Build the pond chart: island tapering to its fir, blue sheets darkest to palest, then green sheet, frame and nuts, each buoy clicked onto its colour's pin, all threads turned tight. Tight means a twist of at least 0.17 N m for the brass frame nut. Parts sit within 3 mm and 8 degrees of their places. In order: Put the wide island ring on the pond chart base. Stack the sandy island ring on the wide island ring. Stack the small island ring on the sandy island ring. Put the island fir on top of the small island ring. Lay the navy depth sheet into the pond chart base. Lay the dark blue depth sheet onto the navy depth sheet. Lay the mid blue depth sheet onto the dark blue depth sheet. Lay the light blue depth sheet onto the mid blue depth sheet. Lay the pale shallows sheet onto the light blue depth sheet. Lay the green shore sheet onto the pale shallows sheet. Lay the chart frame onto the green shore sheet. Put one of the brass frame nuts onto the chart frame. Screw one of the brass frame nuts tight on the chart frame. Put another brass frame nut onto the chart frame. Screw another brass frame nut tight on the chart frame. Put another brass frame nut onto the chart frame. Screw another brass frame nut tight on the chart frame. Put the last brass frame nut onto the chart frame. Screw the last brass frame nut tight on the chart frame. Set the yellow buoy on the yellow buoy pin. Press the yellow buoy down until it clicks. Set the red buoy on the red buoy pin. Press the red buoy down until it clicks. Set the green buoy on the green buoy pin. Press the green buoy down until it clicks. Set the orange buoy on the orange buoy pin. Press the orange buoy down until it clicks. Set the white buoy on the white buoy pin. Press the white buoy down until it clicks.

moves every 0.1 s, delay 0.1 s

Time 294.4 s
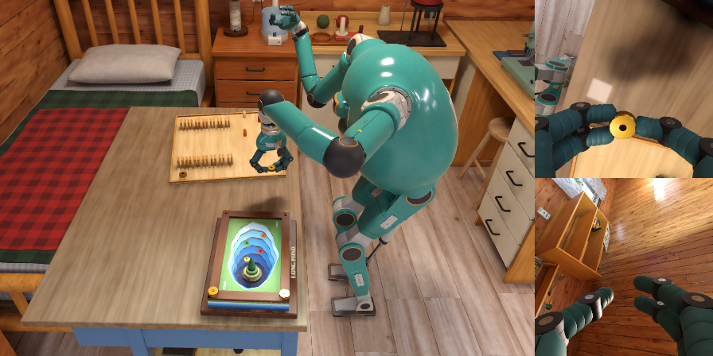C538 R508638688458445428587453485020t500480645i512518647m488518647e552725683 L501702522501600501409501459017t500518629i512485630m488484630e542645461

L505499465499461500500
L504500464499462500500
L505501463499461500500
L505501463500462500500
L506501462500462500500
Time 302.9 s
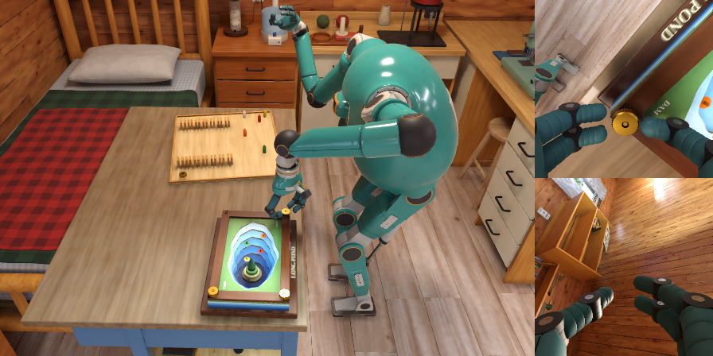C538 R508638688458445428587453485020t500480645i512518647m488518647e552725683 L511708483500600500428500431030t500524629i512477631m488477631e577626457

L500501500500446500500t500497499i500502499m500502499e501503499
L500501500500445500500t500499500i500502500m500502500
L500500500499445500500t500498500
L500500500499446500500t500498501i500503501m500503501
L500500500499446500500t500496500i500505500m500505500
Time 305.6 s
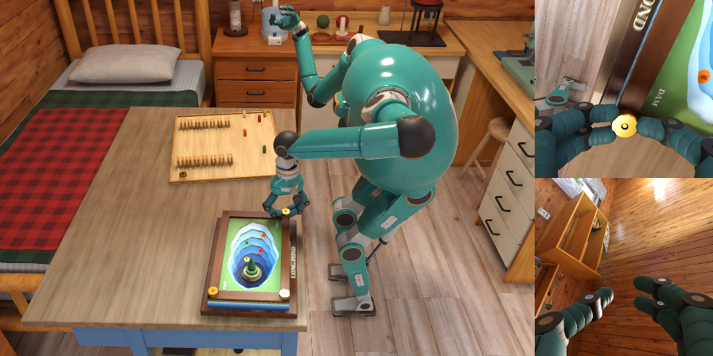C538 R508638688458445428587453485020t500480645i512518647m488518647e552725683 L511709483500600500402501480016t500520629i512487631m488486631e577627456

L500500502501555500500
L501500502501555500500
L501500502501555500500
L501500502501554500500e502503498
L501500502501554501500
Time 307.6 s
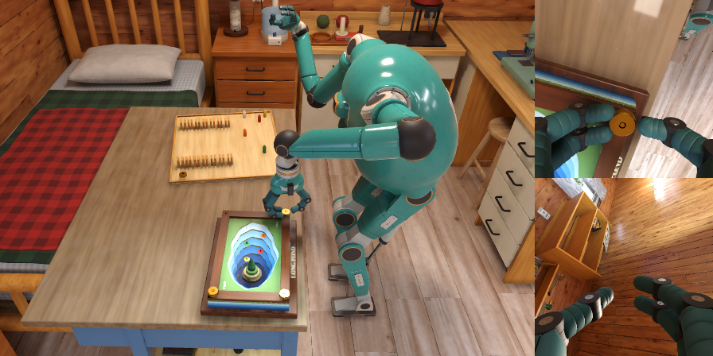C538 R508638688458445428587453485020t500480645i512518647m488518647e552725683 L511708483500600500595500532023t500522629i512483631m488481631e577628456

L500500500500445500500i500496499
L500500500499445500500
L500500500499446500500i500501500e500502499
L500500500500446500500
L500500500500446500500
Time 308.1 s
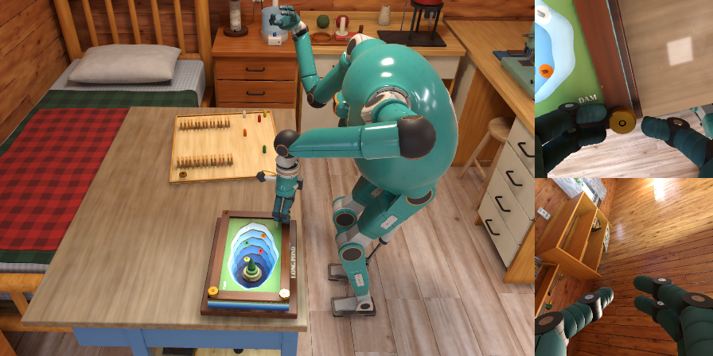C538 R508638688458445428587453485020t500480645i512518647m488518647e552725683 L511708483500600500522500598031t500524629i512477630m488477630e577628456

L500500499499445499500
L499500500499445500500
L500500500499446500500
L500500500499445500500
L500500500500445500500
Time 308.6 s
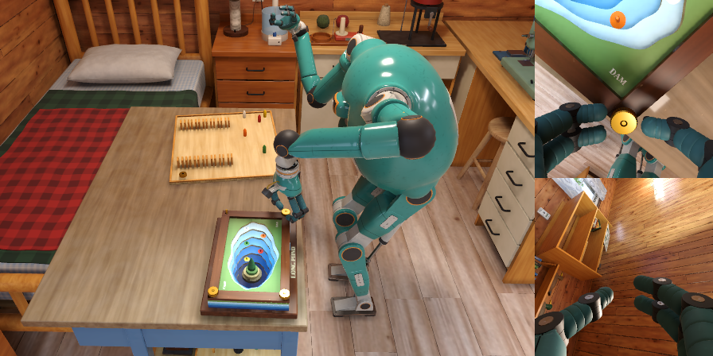C538 R508638688458445428587453485020t500480645i512518647m488518647e552725683 L511708483500600500428500570031t500524629i512477630m488477630e577627456

L500500500500446500500
L500500499499446500500e500502499
L500500500499446500500
L500500500500446500500
L500501500500446499500
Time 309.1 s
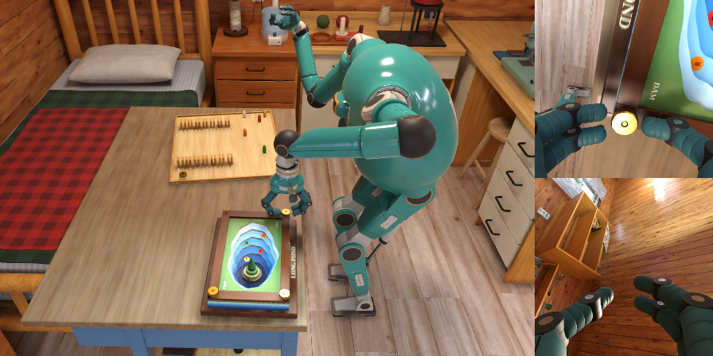C538 R508638688458445428587453485020t500480645i512518647m488518647e552725683 L511708483500600500403500475031t500524629i512477630m488477630e577627456

L500501500499446499500
L500501500499446500500
L500501500499446500500t500498500i500502500m500502500
L500500500500445500500
L500501500500445500500i500501500e501502499
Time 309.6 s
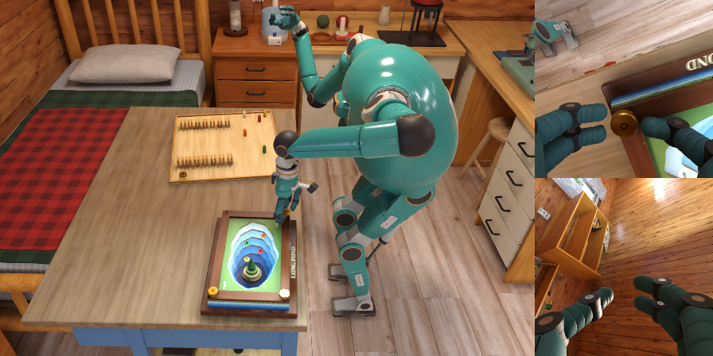C538 R508638688458445428587453485020t500480645i512518647m488518647e552725683 L511709483500600500470500405030t500524629i512477630m488477630e576626457

L500500500499445500500t500498500i500503500m500503500
L500500500499446500500t500496500i500505500m500505500
L500500500499449500500
L500500500500468500500t500496500i500505500m500505500
Lt500502500i500505500m500505500
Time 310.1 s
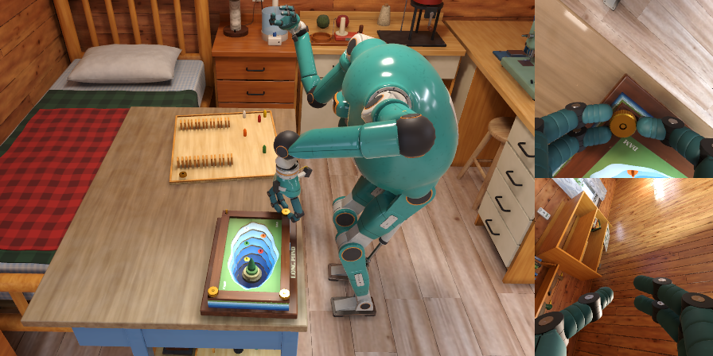C538 R508638688458445428587453485020t500480645i512518647m488518647e552725683 L511709483500600500565500424021t500520629i512482630m488482630e576626457

Li500502500m500502500
Lt500499499i500500499
L500500500500504500500t500496498i500502498m500502498
L500500500500523500500t500494498i500503498m500503498
L500500500500543500500t500497499i500502499m500502499
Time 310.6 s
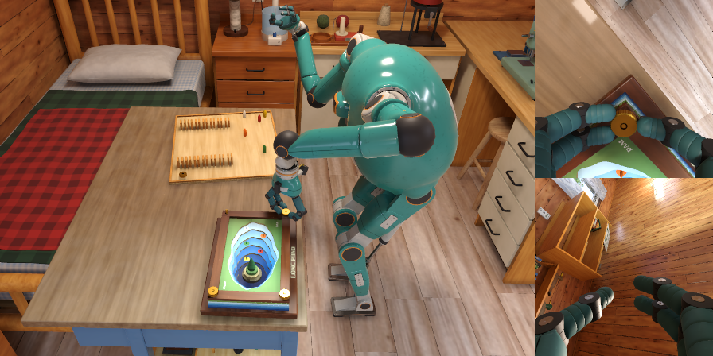C538 R508638688458445428587453485020t500480645i512518647m488518647e552725683 L511709483500600500570500429019t500520629i512485630m488484631e576626457

L500500500501552500500t500497499i500503499m500503499
L500500500501554500500t500497499
L500500500501554500500t500496499i500504499
L500500500500554500500t500495498m500504499
L500500500500554500500e502503498
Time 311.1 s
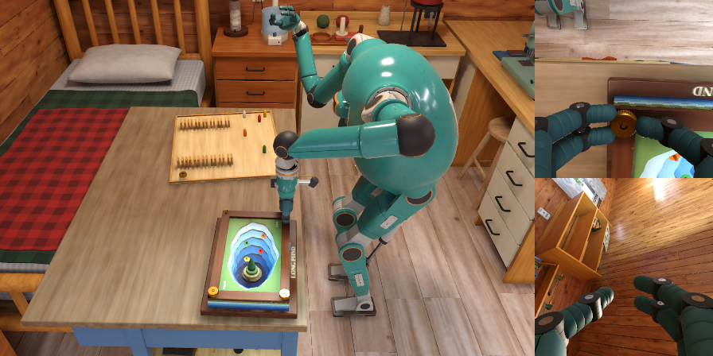C538 R508638688458445428587453485020t500480645i512518647m488518647e552725683 L511709483501600501486501401017t500519629i512485630m488485630e576626457

L500500500501555500500t500495498i500505498m500505498
L500500500501554500500
L501500500501554501500
L501500500501554501500
L501499500500555500500
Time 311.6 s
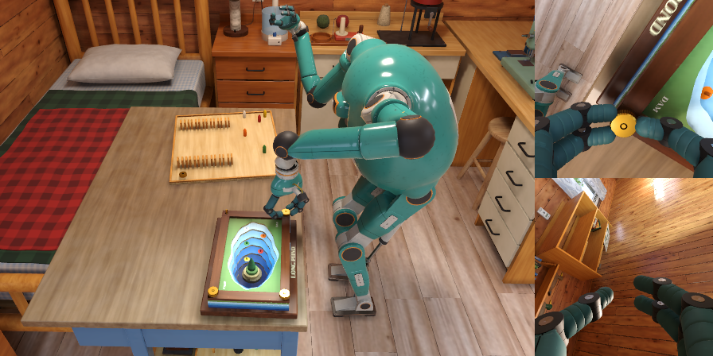C538 R508638688458445428587453485020t500480645i512518647m488518647e552725683 L511709483500600501408500460016t500519629i512486630m488485630e577627456

L500499500500554500500
L501500500500555500500
L501500500501555500500
L501499500501554500500e501503499
L501499500501554500500
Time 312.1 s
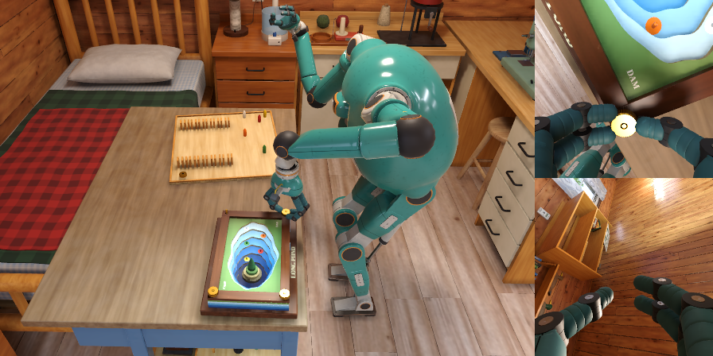C538 R508638688458445428587453485020t500480645i512518647m488518647e552725683 L511709483500600500418500557016t500519629i512486630m488486630e577627456

L501500500500555500500
L501500500500555500500
L501499500501555500500
L501499500501555500500
L501500500501554501500
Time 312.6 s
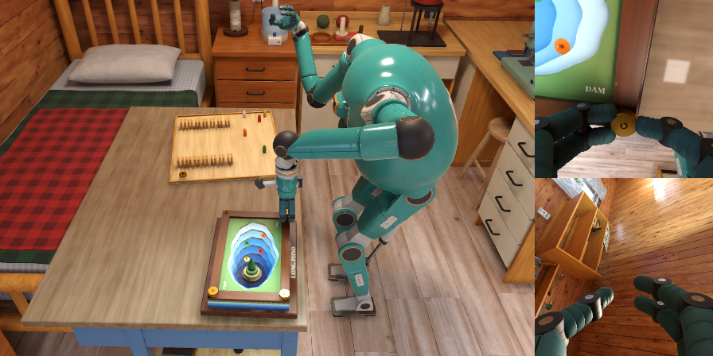C538 R508638688458445428587453485020t500480645i512518647m488518647e552725683 L511709483501600500506500600016t500519629i512486630m488485631e576628456

L501499500501555501500
L501499500500555500500
L501499500500554500500
L501499500501555500500t500496498i500503498m500503498e500503499
L501499500501555500500t500499499i500501499m500501499
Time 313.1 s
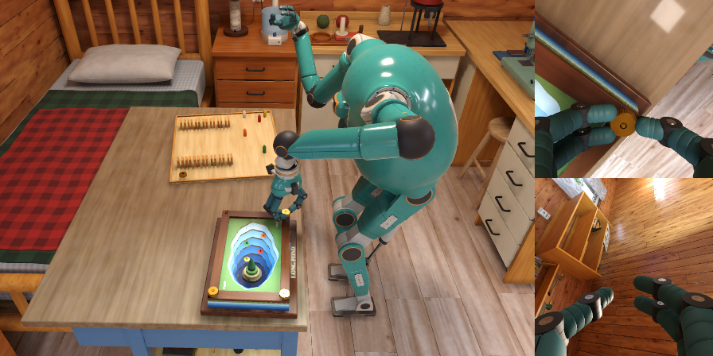C538 R508638688458445428587453485020t500480645i512518647m488518647e552725683 L511709483500600500588500547016t500519629i512486631m488485631e577627456

L500499500500547500500t500501500i500499500m500499500
L500499500500509500500t500503500i500498500m500498500
L500499500500468500500t500504500i500497500m500497500
L500499500499449500500t500505500i500496500m500496500
L500499500499446500500t500503500i500494500m500494500
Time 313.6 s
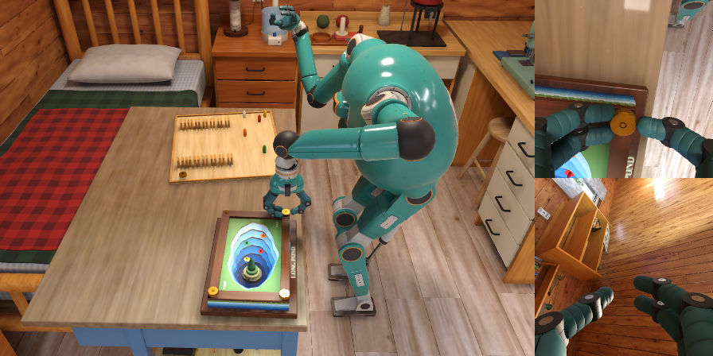C538 R508638688458445428587453485020t500480645i512518647m488518647e552725683 L511709483501600501599499513022t500521629i512483631m488483631e577628456

L500499500499446500500
L500500500500445500500
L500500500500446500500e501502499
L500500500499445500500
L499500500499446500500
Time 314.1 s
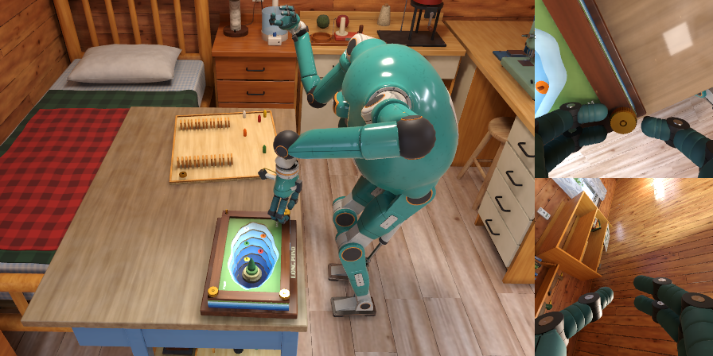C538 R508638688458445428587453485020t500480645i512518647m488518647e552725683 L511708483501600501541499591031t500524629i512477631m488477631e577628456

L500501500499446500500
L500500500499446500500
L500499500499446500500
L500500500500446500500
L500500500500446500500
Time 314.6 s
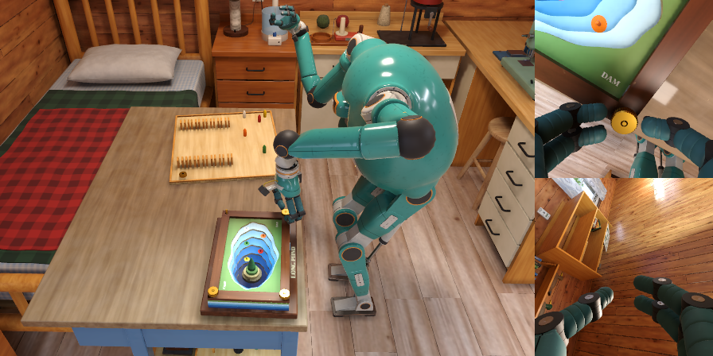C538 R508638688458445428587453485020t500480645i512518647m488518647e552725683 L511708483501600500444500583031t500524629i512477631m488477631e577627456

L500500500499445500500
L500500500499445500500e500503499
L500500500499446500500
L499500501500446500500
L500501500500446499500
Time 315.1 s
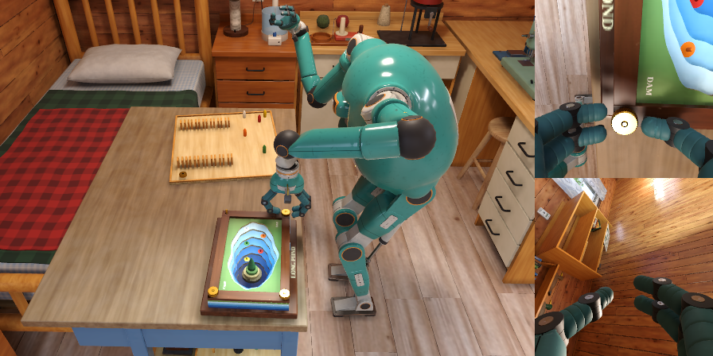C538 R508638688458445428587453485020t500480645i512518647m488518647e552725683 L511708483500600500400500495031t500524629i512477631m488477631e577627456

L500500500499445500500
L500500500499446500500
L500500500500446500500t500498500i500501500m500501500
L500501500500446500500i500502500m500502500
L500501500499446500500
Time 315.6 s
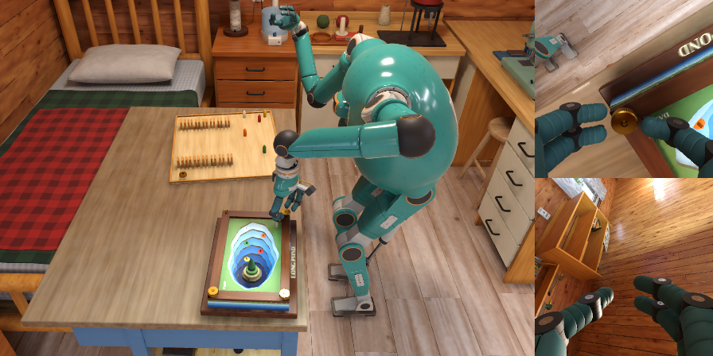C538 R508638688458445428587453485020t500480645i512518647m488518647e552725683 L511709483500600500452500412030t500524629i512477631m488477631e577627456

L500501500499445499500
L500500500500446500500t500497500i500504500m500504500
L500500500500446500500t500496500i500505500m500505500e501502499
L500500500500449500500i500505500m500505500
L500500500500468500500t500501500i500505500m500506500
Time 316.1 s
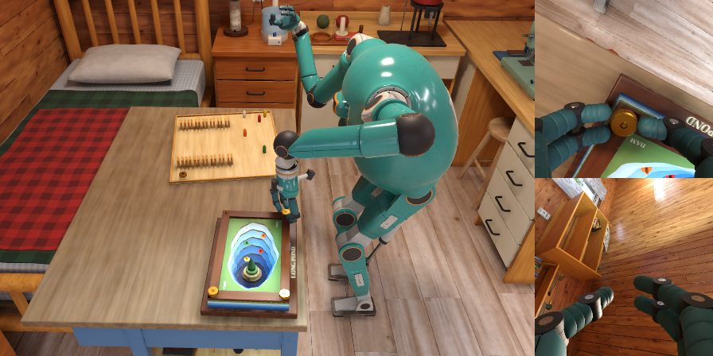C538 R508638688458445428587453485020t500480645i512518647m488518647e552725683 L511709483500600500550500413023t500521630i512481631m488481631e576626456

Lt500502500i500505500m500505500
L500500501t500501500i500501500m500501500
Lt500498499i500501499m500501499
L500500500500503500500t500494497i500503497m500503497
L500500500500519500500t500491495i500506496m500507496
